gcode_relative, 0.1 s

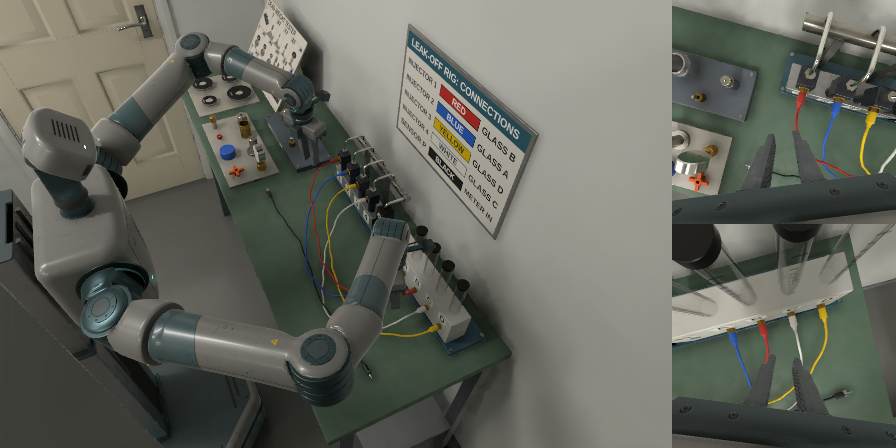R 670 -316 97, 11 -5 -99, -40 -92 0, 29. L 660 208 155, 11 5 -99, 41 -91 0, 29. Base. Camera 277 -831 1129, 27 59 -76, 91 -42 -1

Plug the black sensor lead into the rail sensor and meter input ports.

T1 G91 G1 X-10.2 Y-7.5 Z-1.4 A0.0 B-0.1 C-3.8 S29.0
T2 G91 G1 X-11.0 Y3.1 Z-6.3 A0.0 B-0.1 C3.9 S29.0
